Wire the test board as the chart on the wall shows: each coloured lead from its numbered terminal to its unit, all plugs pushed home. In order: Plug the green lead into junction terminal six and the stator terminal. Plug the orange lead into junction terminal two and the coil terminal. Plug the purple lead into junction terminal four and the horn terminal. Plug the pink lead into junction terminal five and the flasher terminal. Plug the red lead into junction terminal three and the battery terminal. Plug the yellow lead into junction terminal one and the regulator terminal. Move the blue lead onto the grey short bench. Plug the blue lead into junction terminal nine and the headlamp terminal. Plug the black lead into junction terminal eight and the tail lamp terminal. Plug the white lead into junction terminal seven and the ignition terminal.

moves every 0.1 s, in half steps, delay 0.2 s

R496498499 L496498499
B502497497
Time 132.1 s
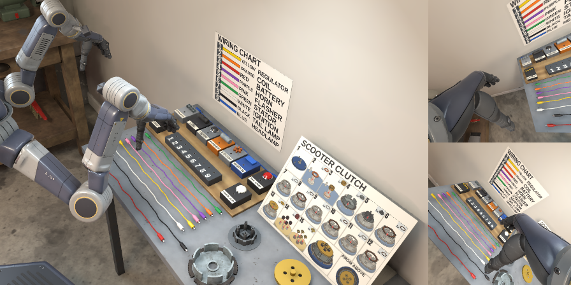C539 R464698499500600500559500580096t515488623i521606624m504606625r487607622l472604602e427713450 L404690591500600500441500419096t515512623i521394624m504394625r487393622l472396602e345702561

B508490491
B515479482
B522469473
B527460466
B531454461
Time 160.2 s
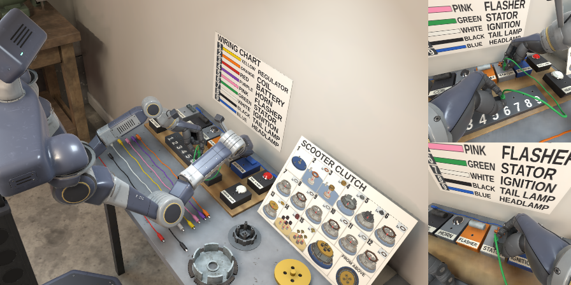C539 R527761561468584544581501558000t515538624i517558626m507545565r490542558l478541553e473737465 L495761557531583455419498441000t516463624i516443626m507456565r490458558l478459553e394754537

R496508499 L501506498t501475489i505524489l500500499
R497500501 L501498498t501476490
R497500501 L501498498
L501498498
hold
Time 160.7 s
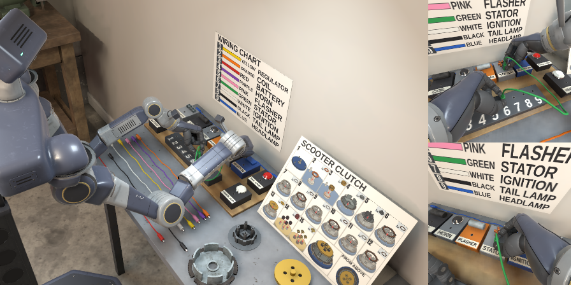C539 R527761561467584543581501558000t515538624i517558626m507545563r490543557l478542551e473737465 L495761557530584454419497441000t516463624i516443626m507455563r490457556l478458551e395754537

hold
R496498501t502512496i502487495 Lt500487496i502512496
Rt501500500i500499500 L499496497t501500500i500501500
Rt500498500i500501500 Lt500502500i500499500
Rt500497500i499502500 Lt501503500i500498500
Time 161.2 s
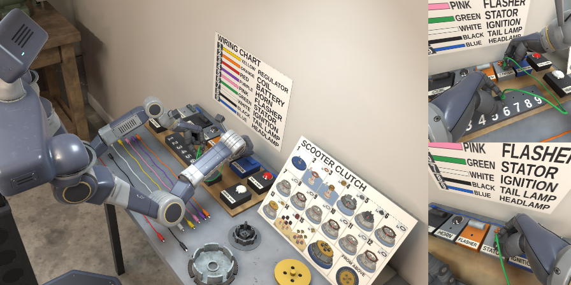C539 R527761562467584543581502558000t514538624i517558626m507545563r490543557l478542551e473737465 L495761556530584454419496441000t515463624i516443626m507455563r490457556l478458551e395754537

Rt500497500i499503500 Lt500503499i499497499
Rt500496500i499504499m500500502r500499502l500499501 Lt500503500i499496500
Rm500498507r500498504l500500503
R498496499i499502499m500499504r500499503l500499504 Li500498500m500502503r500501502l501501504
Rt501499500m500499507r500497504 Lm500501503r500502506l500501503
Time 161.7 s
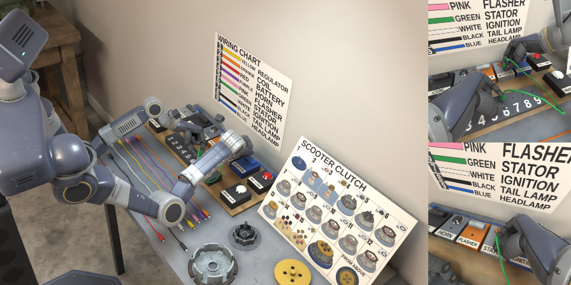C539 R527761562467584543581502558005t514533624i516562626m507545563r490543557l478542551e473737465 L495761556530584454419496441006t515468624i515439625m507455563r490457556l478458551e395754537

R497494501i500499500m499500505r500499505l501498505 Lm500501507r500501505l501502506
Ri500499500l501498503 Lm500500504r500501503l500501503
Rr500501503l501499503 Lr500500502l500500503
Rm500500502r500500502 Lm500500502r500500502l500500502
Rl500500501 Lr500500502
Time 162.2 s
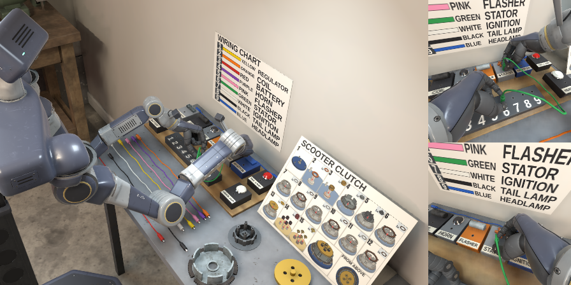C539 R527761562467584543581502558007t515531624i516563625m506544572r490540564l479539558e473737466 L495761556530584454419496441007t515469625i515437625m507456569r490459561l478460556e395754537

R499494496r500500501l500500501 L497494501m500500502r500500502
R501484492e510492495 L494486504m499500502r500500502l501500501
R504470489498500499500 L490470509502500501500m499500502r500500502
R505454485496500499500 L485452514503500503500m500500502l500500501
R504444482489498494500 L482444517512502508500m500500502r500501501
R499442483477498488500 L483442513523502514500m500500502
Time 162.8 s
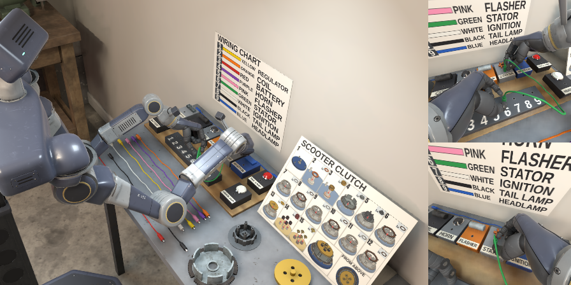C539 R527757561467584542581502558007t515531624i516563625m506544574r490540566l479539559e475735464 L495758557530584454419497441007t515469625i516437625m506457572r490459565l479460559e396753538

R494442481470496483500 L480444510528500518500
R487444477470496483500 L471446511530500519500
R481448468470496483500 L463450511530500519500
R476454458467496485500 L456454510529500520500
R467462447467496485500 L447462512531500521500
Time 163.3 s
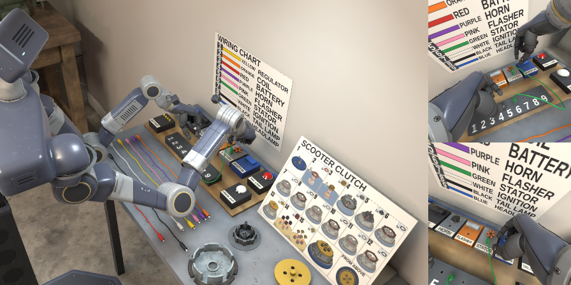C539 R527743555477594524580505559007t515531624i516563625m506544574r490540566l479539559e481727466 L489743562518594472419498441007t515469625i516437625m506457574r490460566l478460559e404747542

R457470435468494483500e513490479 L439470513531502521500
R452478423468494483500e512496470 L427480515529502520500
R451484416469496485500e508502469 L415486520530500519500
R447492414469496485500e505506468 L412494523530500519500
R442498415469496485500 L414502528529500520500
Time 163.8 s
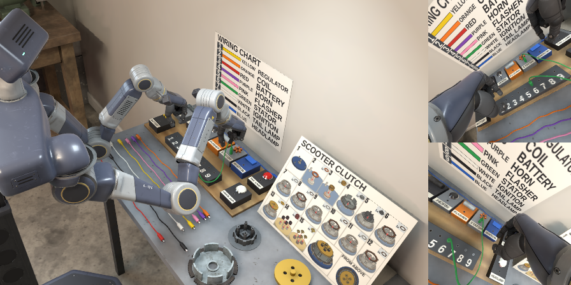C539 R519734538493600494579510560007t515531624i516563625m506544574r490540566l479539559e484723462 L473734567500600500419500441007t515469625i516437625m506457574r490460566l478460559e407745546

R443504419468496487500 L421510528527500520500
R448510429470496488500e510492463 L426516524525500519500e460526493
R452516435473496487500e535450440 L432520521525502519500e456530487
R455528434471496486500e543422430 L432528519528502518500
R457542433467496487500e536416445 L433538522530500519500
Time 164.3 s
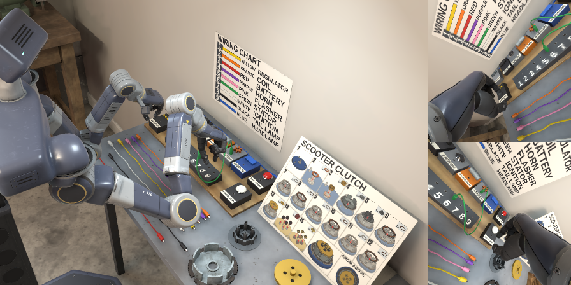C539 R505733515507594467579515559007t515531624i516563625m506544574r490540566l479539559e485725452 L450735575483595526420502441007t515469625i516437625m506457574r490460566l478460559e397751547

R461548440467496487500e525428470 L442548522529500520500
R470552452469496485500e517442493 L454556522529500520500
R483556463469496485500e511460512 L471562522530500519500
R490562473469496485500e505480529 L485566525532500519500
R496566486469496485500e499498546 L498572525531500521500
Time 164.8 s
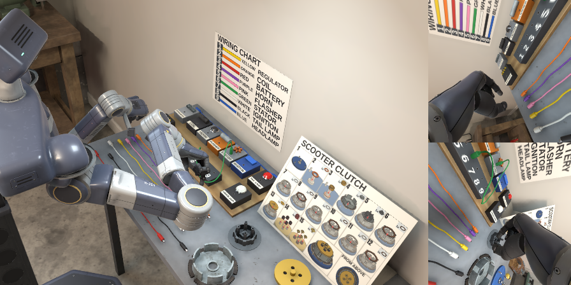C539 R496744497523579443579519558007t515531624i516563625m506544574r490540566l479539559e494706440 L434746582467580550419503442007t515469625i516437625m506457574r490460566l478460559e377760541

R503566497469496485500e498500556 L508574526528500518500
R511562506477498488500e497490558 L514568526523502514500
R517554512486498491500e497480552 L519558524516502510500
R516540510493498496500e497478539 L521542520
R513526506 L516526514
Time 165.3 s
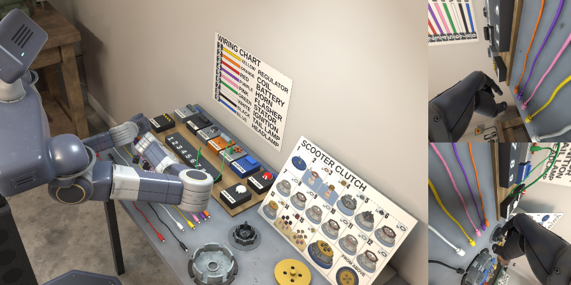C539 R497761493534556424581524554007t515531624i516563625m506544574r490540566l479539559e494702453 L433764589455557569418504443007t515469625i516437625m506457574r490460566l478460559e363762533

R507512504 L508512507
hold
hold
hold
hold
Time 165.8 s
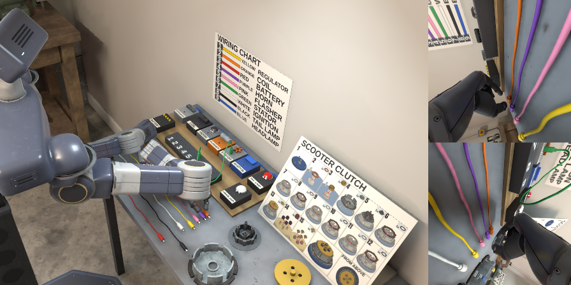C539 R500767495536553423581524554007t515531624i516563625m506544574r490540566l479539559e494700458 L437770593454554571418504444007t515469625i516437625m506457574r490460566l478460559e365762534

R498500499
hold
R498500499
R498500499
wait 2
R485508506
R473516512499500502500
R478520509
R490520503
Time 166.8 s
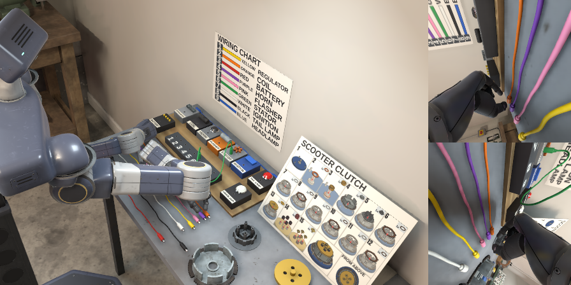C539 R499768496536553423581524554007t515531624i516563625m506544574r490540566l479539559e493701459 L437770593455554571418504444007t515469625i516437625m506457574r490460566l478460559e364762534

R498518499
R500512500
R505504504
R510500508
R512498508 L498500499
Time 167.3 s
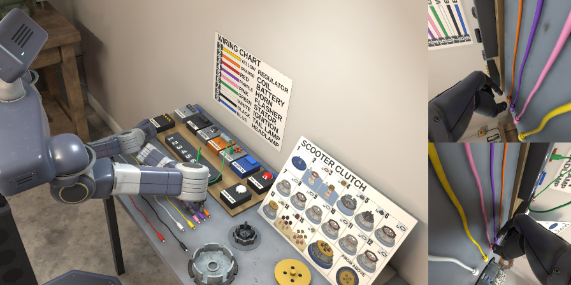C539 R496773497535553423580525554007t515531624i515563625m506544574r490540566l479539559e492705461 L437770593455554571418504444007t515469625i516437625m506457574r490460566l478460559e365762534

R510498508
hold
R500496500
R497484497e504484501
R497472497501500498500
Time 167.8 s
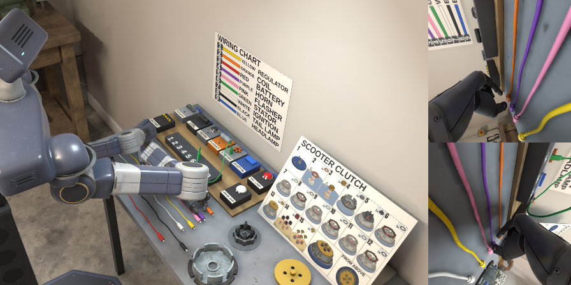C539 R499773499535553423581525554007t515531624i516563625m506544574r490540566l479539559e492705462 L437770593455554571418504444007t515469625i516437625m506457574r490460566l478460559e364762534

R499478497508500490500
R504488499512500483500
R512500502514500477500
R519506506517500476500
R521506505513500479500
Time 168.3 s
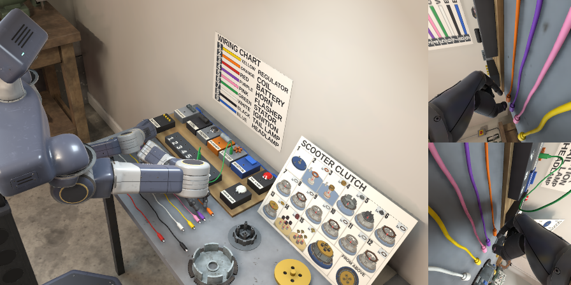C539 R499769499539554426582517555007t515531624i516563625m506544574r490540566l479539559e492702461 L437770593455554571418504444007t515469625i516437625m506457574r490460566l478460559e364762534

R518506504510500482500
R508504501508500490500
hold
hold
hold
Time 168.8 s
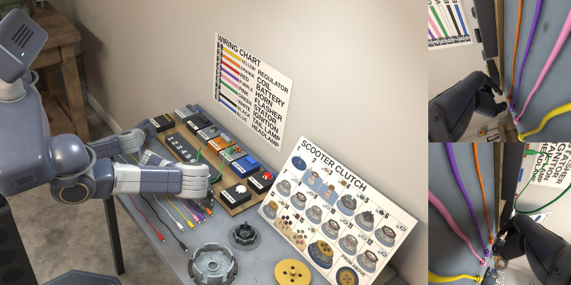C539 R505771501548555432583496556007t515531624i516563625m506544574r490540566l479539559e492705462 L437770593455554571418504444007t515469625i516437625m506457574r490460566l478460559e365762534

R500506500498502499500 L498504499
R499512502499504497500 L498510499503500499500
R497520501 L500512500
R498524499 L500512500
R499516497e496506507 L500510500
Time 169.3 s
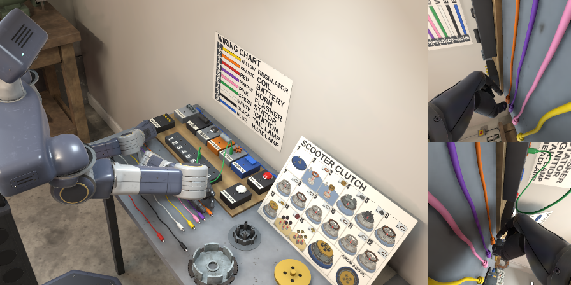C539 R505772501548554431584496554007t515531624i516563625m506544574r490540566l479539559e491706463 L437772593455554571418505444007t515469625i516437625m506457574r490460566l478460559e364762534

L500508500
L500510500
Rt503499500 L500510500
Rt504499500 L498506499
L498504499
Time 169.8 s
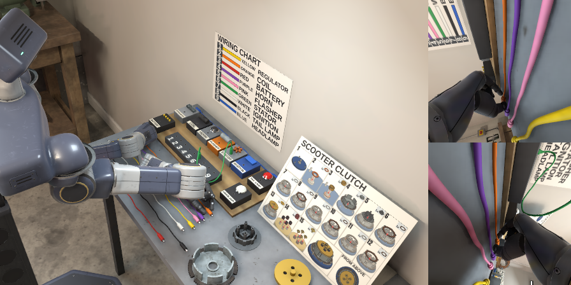C539 R505775501548554431584495554007t513531624i515563625m506544574r490540566l479539559e490707464 L438775593455554571418505444007t513469624i516437625m506457574r490460566l478460559e364762534

Lt503501500
hold
Rt503505499i501495499m500500499r500500499l500500499 Lt503496500i500504500
Rt503510498i501491497m500500497r500500497l500500497 Li500505500
Rt503514497i502487496l501500497 L498504499t502495500
Rt503511497i502487496m500500497r500500497 Lt502494500i501507500
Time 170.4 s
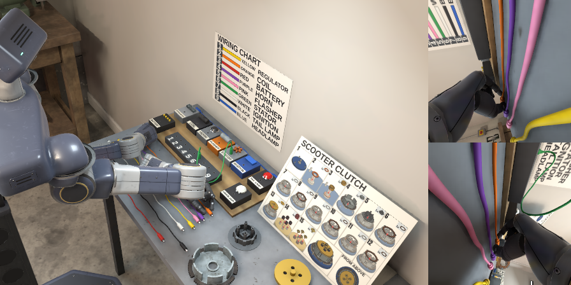C539 R505775501548554431584495554004t513533623i515561625m506544573r490540565l478539558e490707464 L438775593455554571418506444006t513468624i515438626m506457574r490460566l478460559e364762534

Rm500500497r500500497l501501498 Li501508499
Rt502508497m500500497l501501498 Lt502495500i501508499
Ri502488496m500500497r500500497l500500498 Lt502497499i501507498
Rm500500497r500500497l500500498 Lt502491497i502512496m500500498r500499498l501500499
Rm500500497l500500498 Lt503486495i503517494m500500497r500500497l501500497
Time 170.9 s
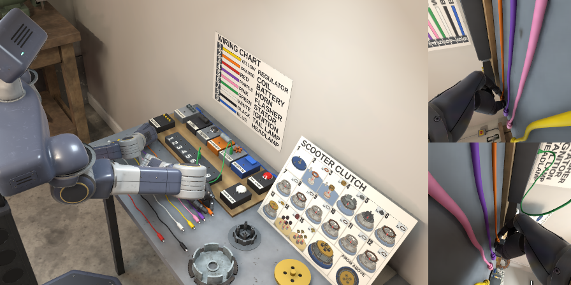C539 R505775501548554431584495554000t514537623i516559625m506544569r490540561l479540555e490707464 L438775593455554572417506444001t513464625i515441627m506457574r490460566l478460559e364762534

Rt502506498i502491497 Lt503485495i503518493
R497492497t500502499i500497499m500500501r500500501l500500501 Li503519493m500500497r500500497
R497478497t500499500i500501500m500500502 Lm500500497r500500497l500500498
R499474497 Lm500500497l501500498
R497480501t500501500 Lm500500497r500500497l501499498
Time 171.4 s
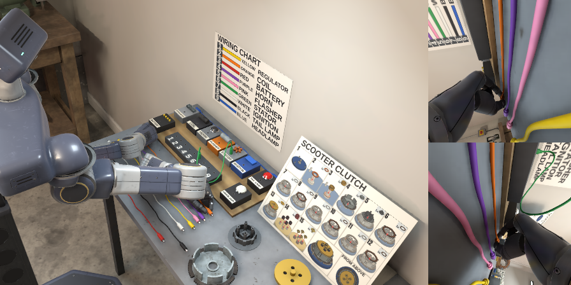C539 R505774501548554431584495554000t514536623i516559624m506544567r491540559l479540554e491707463 L438775593455553572418506444000t514463624i516442626m506456571r490460562l479460556e364762534

R497488501 Lm500500497l500499498
Ri500499500
Lm500500497r500499497l500500498
hold
hold
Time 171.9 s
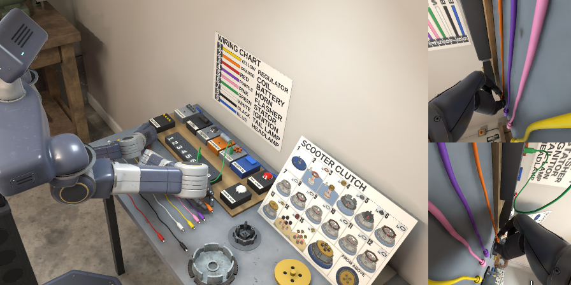C539 R505770501548554431584495554001t514536623i516561625m506544568r491540560l479540554e491705463 L438775593455554572418506444000t514463624i516442626m506456567r490460559l479459553e364762534

R498498512500504500500i500498499 Lm500499498r499499499l500499499
R497498520500506500500t500502499
R497498516
Lm500500499r500498499l500499499
hold
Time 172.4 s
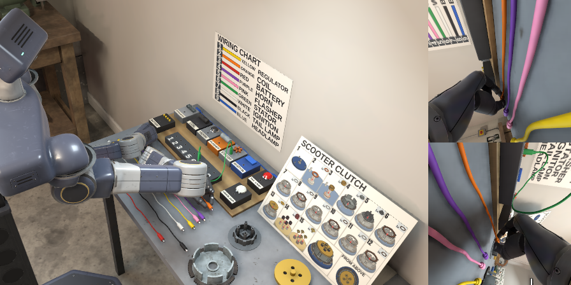C539 R505770503546554430585495552001t514536623i516561624m506544568r491540560l479540554e491705465 L438775593455554572418506444000t514463624i516442626m506455564r490458557l478459551e363762533

Ri500498500
R499500502500502500500
R497500514500504500500
R499498523500506500500
R498498518500506500500
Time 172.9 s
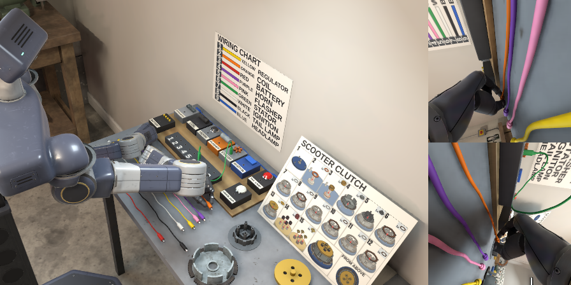C539 R505770504545554429586496551001t514536622i516561625m506544568r491540560l479540554e490706466 L438775593455554572418506444000t514463624i516442626m506455563r490457556l478458551e363762533

Ri500497499
hold
hold
hold
Rt501497501i500501500m500500506r500500505l500499504
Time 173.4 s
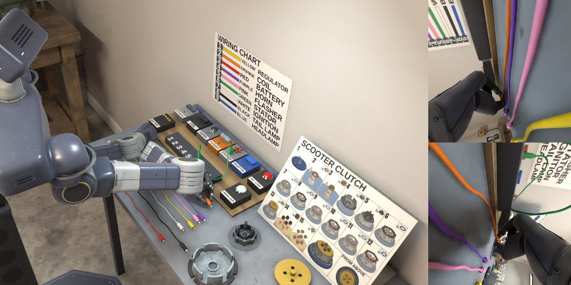C539 R504770507543554428587496548001t514536622i516560625m506544568r491540560l479540554e489707469 L438775593455554572418506444000t514463624i516442626m506455563r490457556l478458551e363762533

Rt501500501i500498500m500500505
Rt501500501m500500502r499501502l500500502
Rm500500498r499501499l500501499
Rt501502499i501497499m500500497r500501498l501501498
Rt500502501i500498501m500500503r500500503l501499502 L498500499500500500500
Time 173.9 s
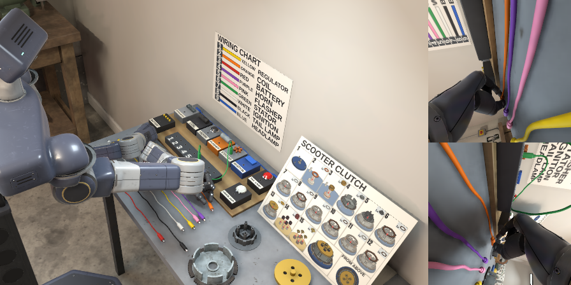C539 R504770507543554428587496548000t515536624i516559625m507544571r490540563l478540557e489707469 L438775593455554572418506444000t514463624i516442626m506455563r490457556l478458551e363762533

hold
Ri500499501l500499503
Rt500504500i501495500
Rt500505500i501495500
Rt500497500i500501500
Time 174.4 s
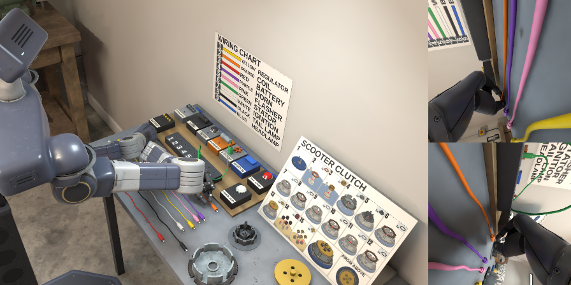C539 R504770507543554428587496548000t515538624i516557626m507544574r490540566l479539559e489707469 L438775593455553572417506444000t514464624i516443626m506455563r490457556l478458551e363762533

R506498494500498500500t500491500i499509500
R515498488500496500500
R517500489500494500500i499507500
R513500492
R508500496
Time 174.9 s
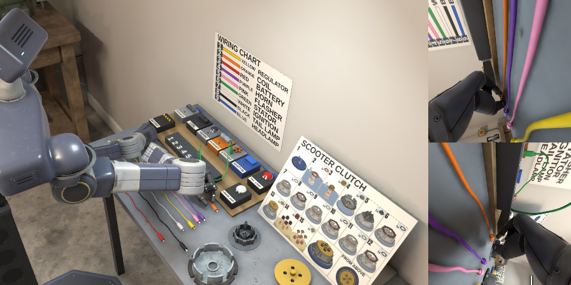C539 R507770506544554428586496550005t515532624i516561626m507544574r490540566l479539560e490706467 L438775593455553572417506444000t514464624i516443626m506455563r490457556l478458551e363762533

hold
hold
hold
R496506499500498500500
R496512499
R498514499
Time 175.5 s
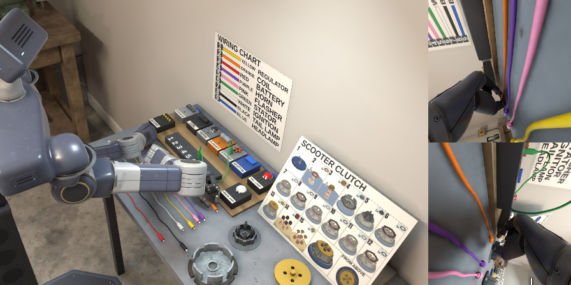C539 R508770505545554429586496551007t515531624i516563626m507544574r490540566l479539560e490705465 L438775593455553572417506444000t514464624i516443626m506455563r490457556l478458551e363762533

R497512501503500499500
R496510499
R495508496
R493508496
R493510496
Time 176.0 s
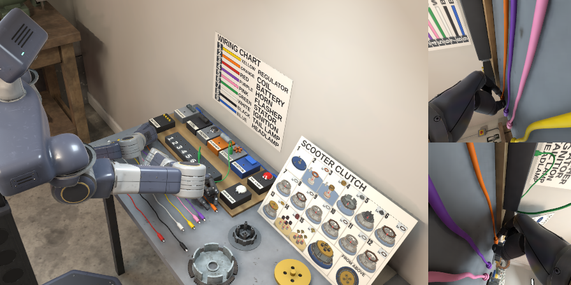C539 R508774505546555430585495552007t515531624i516563626m507544574r490540566l479539560e490707465 L438775593455553572417506444000t514464624i516443626m506455563r490457556l478458551e363762533

hold
R495506496
Rt503498501
R497504497t503497501
Rt503502501i501494500
R499504497499500502500t503504501i501493500
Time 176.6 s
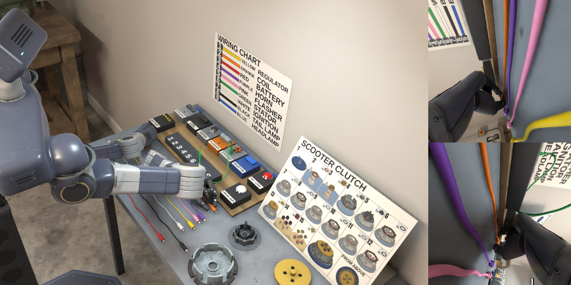C539 R507775505546554430585494552006t513533624i515564626m507544574r490540566l479539560e489709466 L438775593455553572417506444000t514464624i516443626m506455563r490457556l478458551e364762533

Rt502504500i501492499
Rt502506500i501490499
Rt502507500i501490499
Ri502490499
Rt502508498i502488497r500500499
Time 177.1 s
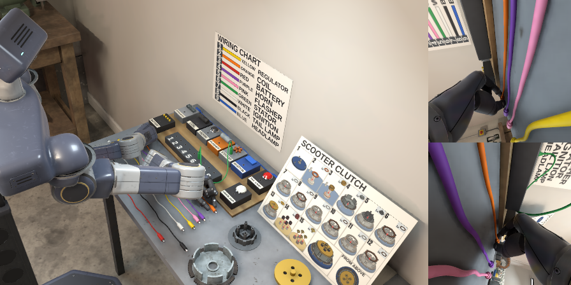C539 R507775505546554430585495552001t513536625i515561627m507544574r490540566l479539560e489709466 L438775593455553572417506444000t514464624i516443626m506455563r490457556l478458551e364762534

Rt503515495i503481494m500500497r500500497l500501498
R497504497t504519493i504477492l501500497 L498498499t502486495i503516494
R495496496t503517494i504478493m500500497r500500497l501501497 L501490498t502487496i503515495
R495486496503500503500t503515495i503480493m500500497r500500497l501501497 L501480498499500497500t501490497i502512496
R496472501511498504500i503481494m500500497r500500497e511476485 L501470498492500491500t501494498i501508498l500501501
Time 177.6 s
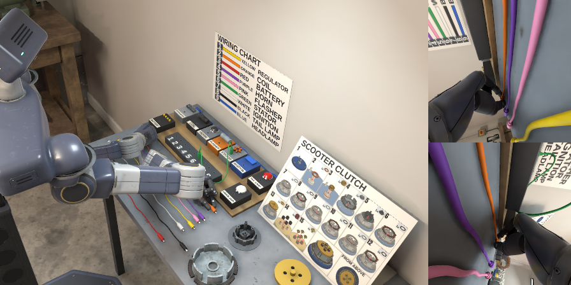C539 R507775505546554430585495552000t513538625i515559627m507544572r490540564l479539557e489709466 L438775593455554571418506444000t514464624i516443626m506455563r490457556l478458551e364762534

R493460502519498506500t502512497i501486496m500500497r500500497l500500498 L499462497488500485500t501495498i500506498m500500502r500501502l501501502
R492446506526498505500t502509498i502489497m500500497r500500497l500500498 L499450496485502476500m500501503r500501503l501501503
R490438509532498505500r500501498 L502440494485502470500m500501504r500501503
R489436515537496504500i502489497r500501500 L504434495486502468500t501493498r500501502l500501502
R487438519537494502500t502512497l500500501e510472463 L508432496486504468500
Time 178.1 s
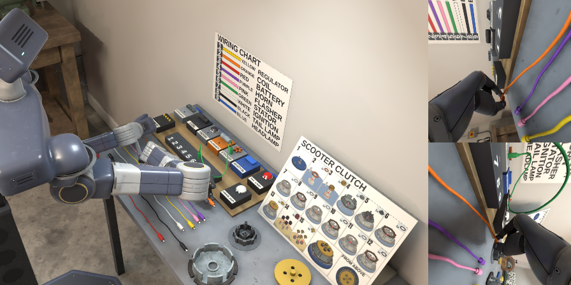C539 R505765506545567441585490552000t513535626i516556627m507544567r490540559l479540554e493703460 L439765592464566566418512444001t514465624i516443626m506456565r490458558l479459553e364762534

R483438524536494500500 L511434499486506468500
R480436527535492501500m500500501 L514440503486506468500
R478438533535490503500 L520442505486508468500
R476440538535490503500 L523442506483508469500
R476446547534490505500e502490494 L530446510481510470500
